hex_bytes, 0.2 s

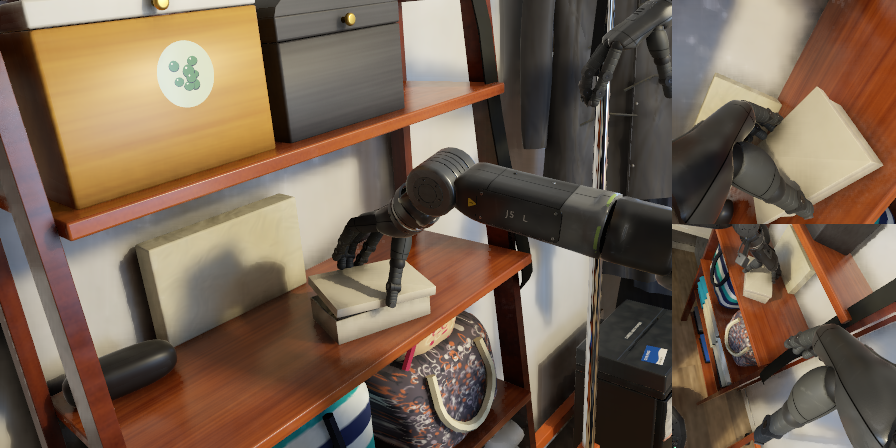R 437 192 966, 0 100 0, -100 0 0, 96, tips 15 -12 123, 21 106 124, 4 106 125, -13 107 122, -28 104 102. L 12 403 841, -34 94 0, 41 15 -90, 96, tips 15 11 124, 21 -105 125, 4 -103 125, -12 -98 122, -27 -96 107. Camera 466, -4 34 94, 99 11 0

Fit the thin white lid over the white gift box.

80080080080080080000080080080080080080080080080080080080080080080080C80483981280F7F61ED800800800800800800800800800800800800800800800
